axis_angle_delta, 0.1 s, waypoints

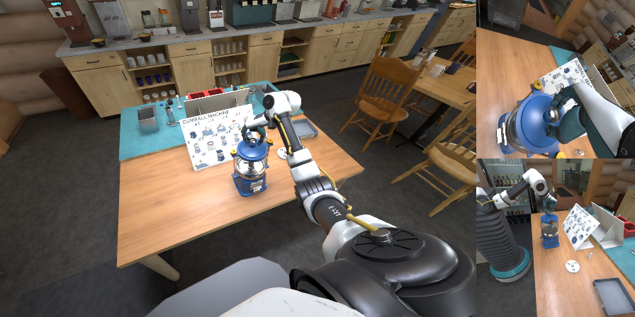R 552 -335 317, -1 -1 -100, 75 66 -1, 38, tips 15 20 124, 24 73 125, 6 73 125, -10 40 60, -22 40 54. Base. Head -25 48. Camera 63 -39 838, 61 -28 -74, -42 -91 0

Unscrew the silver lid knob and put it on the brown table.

position: 0.0 0.2 0.0; rotation: 0.00 0.00 -1.00 53.5; gripper: 3.9; thumb: 0.1 0.0 0.0; index: 0.0 0.0 0.0; middle: 0.0 0.0 0.0; ring: 0.0 0.0 0.4; little: 0.1 0.0 0.4
base: 0.0 0.1 0.0
head: 0.1 0.1
